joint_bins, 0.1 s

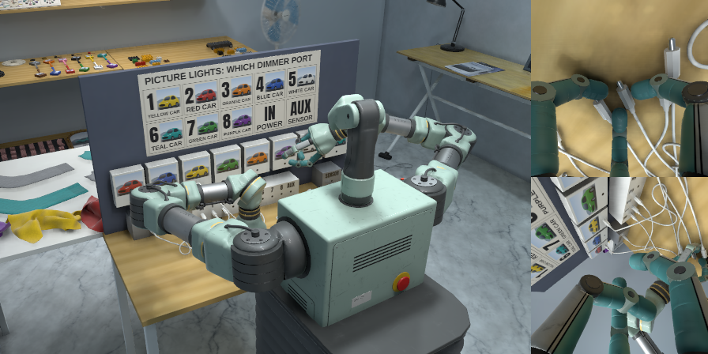R joints 87 64 -71 126 -111 57 60, 504 -159 250, 53 64 -55, -84 33 -43, 31, tips 0 28 102, 18 11 146, -18 10 146. L joints 84 19 -96 111 -129 102 123, 415 26 3, 0 0 -100, 47 88 0, 28, tips 0 22 133, 19 -11 133, -19 -11 132. Torso joints 286. Base. Camera -667 623 924, 76 -45 -47, -51 -86 0

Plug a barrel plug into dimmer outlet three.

128 128 128 128 128 128 128 55 128 128 128 128 128 128 128 128 128 128 128 128 128 128 128 128 50 128 128 128 128 128 128 128 128 128 128 128 128 128
